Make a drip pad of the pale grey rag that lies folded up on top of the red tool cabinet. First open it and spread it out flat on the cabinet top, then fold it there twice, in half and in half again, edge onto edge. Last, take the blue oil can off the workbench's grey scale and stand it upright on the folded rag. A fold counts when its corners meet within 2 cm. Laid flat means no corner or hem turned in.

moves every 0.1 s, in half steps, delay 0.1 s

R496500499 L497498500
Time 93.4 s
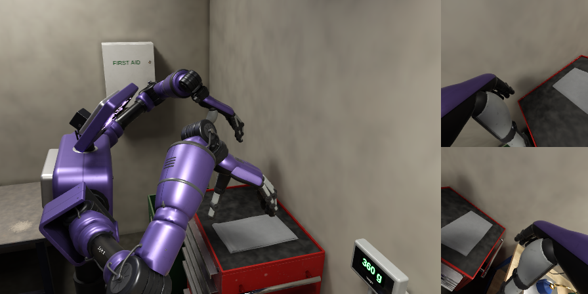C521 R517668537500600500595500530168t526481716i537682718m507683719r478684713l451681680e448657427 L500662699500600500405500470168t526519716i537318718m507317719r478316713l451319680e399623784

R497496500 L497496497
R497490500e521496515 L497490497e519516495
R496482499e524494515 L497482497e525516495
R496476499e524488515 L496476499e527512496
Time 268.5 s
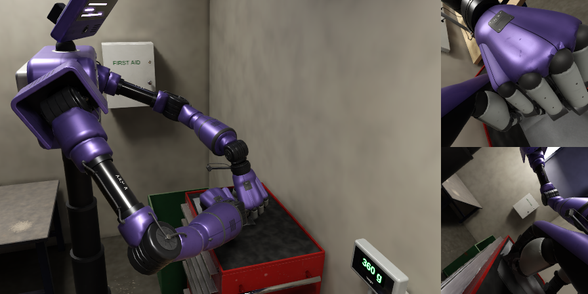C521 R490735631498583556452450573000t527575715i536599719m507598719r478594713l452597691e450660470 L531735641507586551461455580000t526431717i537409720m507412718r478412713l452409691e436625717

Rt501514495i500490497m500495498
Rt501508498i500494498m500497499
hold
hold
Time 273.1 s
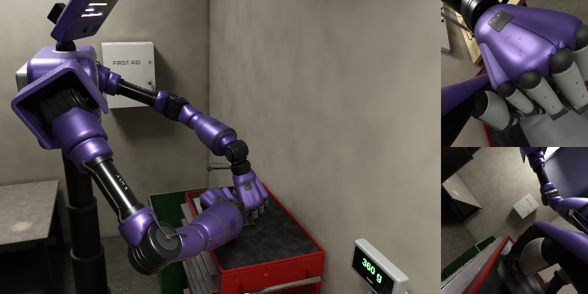C521 R490734631498583556453450572000t527574716i536599719m507598719r478594713l452597691e450660470 L531735641507586551461455580000t526431717i537409720m507412718r478412713l452409691e436625717

hold
hold
hold
hold
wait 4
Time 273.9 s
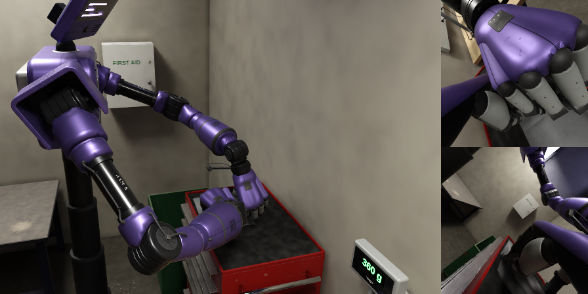C521 R490734631498583556453450572000t527574716i536599719m507598719r478594713l452597691e450660470 L531735641507586551461455580000t526431717i537409720m507412718r478412713l452409691e436625717

hold
hold
hold
hold
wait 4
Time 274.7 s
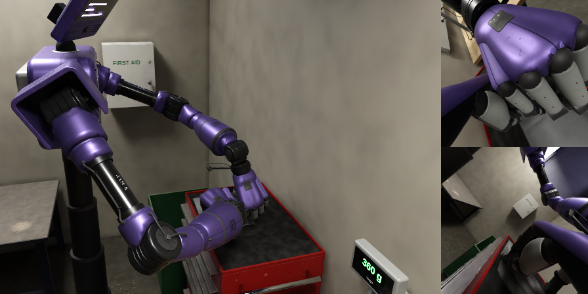C521 R490734631498583556453450572000t527574716i536599719m507598719r478594713l452597691e450660470 L531735641507586551461455580000t526431717i537409720m507412718r478412713l452409691e436625717

hold
hold
hold
hold
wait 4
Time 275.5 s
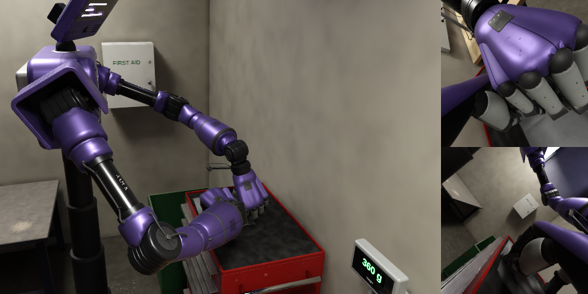C521 R490734631498583556453450572000t527574716i536599719m507598719r478594713l452597691e450660470 L531735641507586551461455580000t526431717i537409720m507412718r478412713l452409691e436625717

hold
hold
hold
hold
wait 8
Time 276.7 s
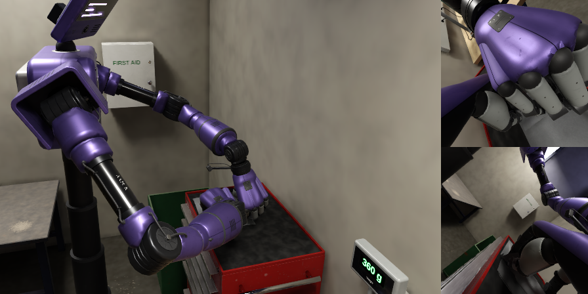C521 R490734631498583556453450572000t527574716i536599719m507598719r478594713l452597691e450660470 L531735641507586551461455580000t526431717i537409720m507412718r478412713l452409691e436625717

hold
hold
hold
hold
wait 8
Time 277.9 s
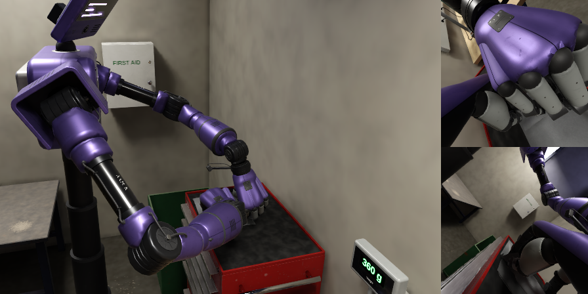C521 R490734631498583556453450572000t527574716i536599719m507598719r478594713l452597691e450660470 L531735641507586551461455580000t526431717i537409720m507412718r478412713l452409691e436625717

hold
hold
hold
hold
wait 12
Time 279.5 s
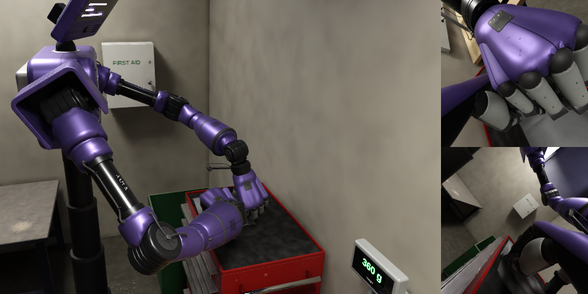C521 R490734631498583556453450572000t527574716i536599719m507598719r478594713l452597691e450660470 L531735641507586551461455580000t526431717i537409720m507412718r478412713l452409691e436625717

hold
hold
hold
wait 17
R491476516496500499500 L492474519494500498500
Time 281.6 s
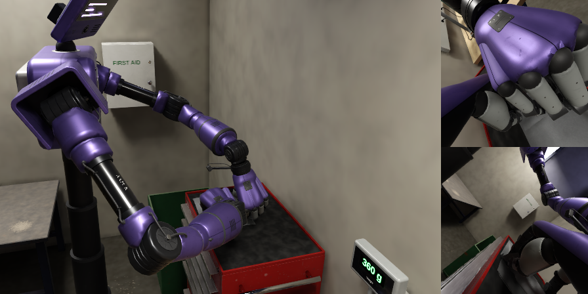C521 R490734631498583556453450572000t527574716i536599719m507598719r478594713l452597691e450660470 L531735641507586551461455580000t526431717i537409720m507412718r478412713l452409691e436625717

R486454535493500496500 L486452538490500497500
R484440547491500495500t501512496i500491497m500495498 L486440551488500495500
R483442546490500497500t501515494i500489496m500494497 L483444551490500499500
R485442540493500496500t502519493i500488496m500493497e552470541 L487446544490500502500
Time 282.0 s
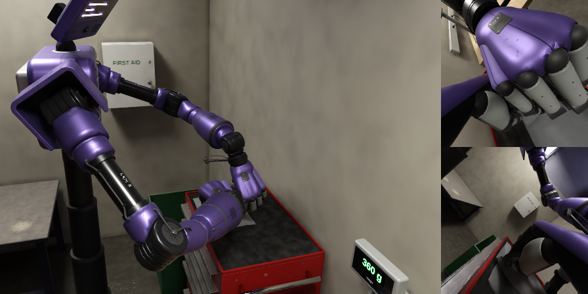C521 R488726639499586551452455575000t527574716i537599719m507598719r478594713l452597691e458655473 L528725648511589545460463584000t526431717i537409720m507412718r478412713l452409691e432623736

R488442537493500496500t502522492i499486495m501492497e549472544 L488446542490498502500
R485438545493500496500t502524490i499485494m501491496e547476553 L485442552492498501500
R478432557493498496500t503526489i499484494r500499500e551476561 L480434564493498502500
R476428563493498496500i499483494l500499500 L478428570492498501500
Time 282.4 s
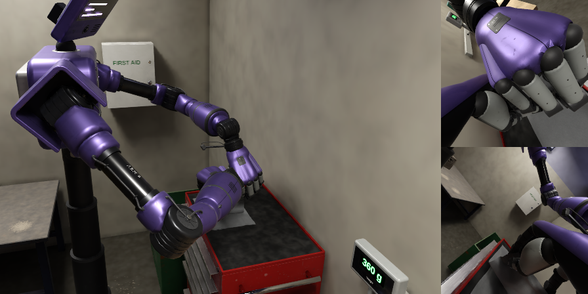C521 R485714648501590544451462579000t527575716i537599719m507598719r478594713l452597691e468646480 L526713658514592537459471587000t526431717i537409720m507412718r478412713l452409691e425619754

R478426563491500495500 L479430571490498502500e473474561
R477426564491500495500 L481432570490500502500
R476424566491498495500 L479428571492500504500
R475426567493498496500 L476428572492498504500
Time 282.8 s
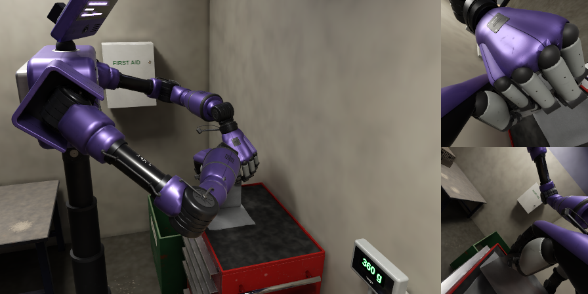C521 R482699662504593535450471582000t527575716i537599719m507598719r478593713l452596691e480638494 L522697673516594528459480589000t526431717i537409720m507412718r478412713l452409691e415614772

R476424566493500496500 L479428571492498501500
R476426563491500495500 L478430570492498501500
R476426566491500495500e537454599 L478430573492498501500
R473432569493500496500e532454602 L477434574490498502500e468476538
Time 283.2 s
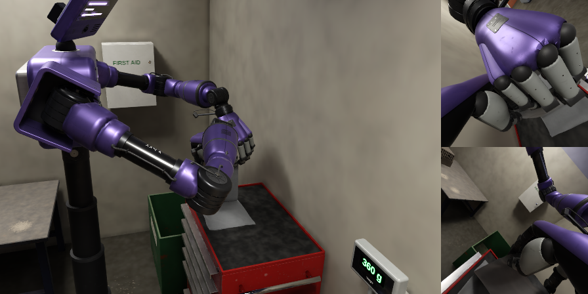C521 R478684676506596527449480584000t527575716i537599719m507598719r478593713l452596691e489628513 L518682688519596521458489590000t526431717i537409720m507412718r478412713l452409691e402609787

R472440573493500496500 L475442576492498504500
R469454574495500496500 L474454577493500502500
R469462574495500496500 L473464579492500501500
R469468574495500496500 L473470582492498501500
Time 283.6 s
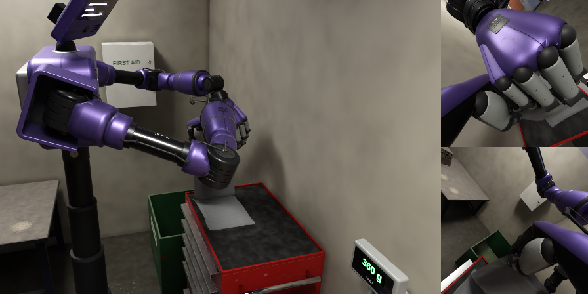C521 R473673691508598519449487585000t527575716i537599719m507598719r478593713l452596691e494619535 L513670704521597513459496591000t526431717i537409720m507412718r478412713l452409691e388606799

R471470572498500496500 L474474577493498502500
R478480544 L484484547
R491490511504500498500 L494494513500498503500
R499498492 Le528498485
